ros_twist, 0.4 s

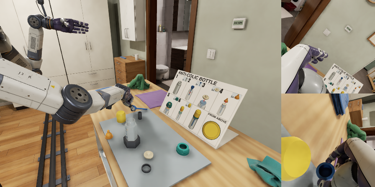R 661 93 60, 55 0 -83, -1 100 0, 21, tips 15 21 124, 15 70 125, 6 44 72, -9 40 64, -21 39 57. L 447 274 543, 53 -82 -22, -84 -54 0, 96, tips 15 12 123, 21 -106 124, 4 -106 125, -13 -107 122, -28 -104 102. Base. Camera 341 -683 525, 41 82 -40, 89 -46 -3

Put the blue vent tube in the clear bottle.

right_twist: {linear: {x: -0.058, y: -0.136, z: 0.204}, angular: {x: 0.22, y: 0.81, z: -1.20}}
right_gripper: {position: 0.006}
right_thumb: {thumb_x: -0.001, thumb_y: 0.003, thumb_z: -0.001}
right_index: {index_x: 0.000, index_y: -0.003, index_z: -0.001}
right_middle: {middle_x: 0.000, middle_y: 0.000, middle_z: -0.011}
right_ring: {ring_x: 0.000, ring_y: 0.000, ring_z: -0.010}
right_little: {little_x: 0.000, little_y: 0.001, little_z: -0.005}
left_twist: {linear: {x: 0.000, y: 0.000, z: 0.000}, angular: {x: 0.00, y: 0.00, z: 0.00}}
left_gripper: {position: 0.096}
left_thumb: {thumb_x: 0.000, thumb_y: 0.000, thumb_z: 0.000}
left_index: {index_x: 0.000, index_y: 0.000, index_z: 0.000}
left_middle: {middle_x: 0.000, middle_y: 0.000, middle_z: 0.000}
left_ring: {ring_x: 0.000, ring_y: 0.000, ring_z: 0.000}
left_little: {little_x: 0.000, little_y: 0.000, little_z: 0.000}
cmd_vel: {linear: {x: 0.000, y: 0.000}, angular: {z: 0.000}}
